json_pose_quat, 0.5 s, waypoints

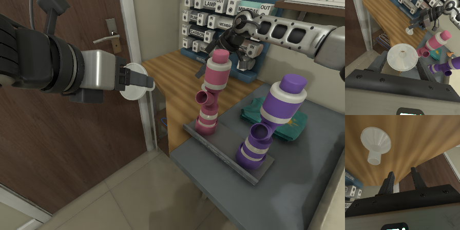R 631 -271 98, 38 39 -84, -75 66 -3, 44. L 417 -12 220, 55 -61 -58, -61 -76 22, 75. Base. Head -15 43. Camera 120 -21 393, 71 -19 -68, -26 -97 0
{"right": {"position": [0.631, -0.271, 0.098], "rotation": [0.267, -0.396, 0.872, 0.104], "gripper": 0.044}, "left": {"position": [0.417, -0.012, 0.220], "rotation": [0.241, 0.852, -0.248, 0.392], "gripper": 0.075}, "base": [0.000, 0.000, 0.000], "head": [-0.260, 0.752]}

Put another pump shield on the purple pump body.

{"right": {"position": [0.624, -0.294, 0.115], "rotation": [0.254, -0.603, 0.755, -0.044], "gripper": 0.052}, "left": {"gripper": 0.065}}
